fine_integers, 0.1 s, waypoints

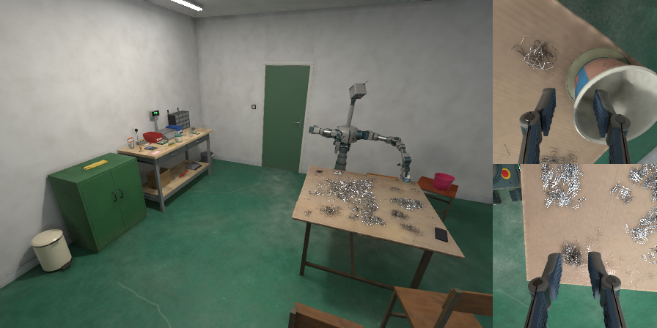R 433 -205 1043, 1 0 -100, 100 -7 1, 30. L 532 551 819, -4 13 -99, -30 94 14, 43. Base. Camera 3087 -899 1958, -91 -13 -39, -14 99 1
43326,-20471,104293,22940,21367,26,2968,53152,55058,81871,4785,-30770,-2137,4257,0,0,0

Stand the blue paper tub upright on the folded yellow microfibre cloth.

43332,-20513,104266,22920,21424,13,2968,53148,55067,81903,4926,-30748,-2104,255,13,41,2
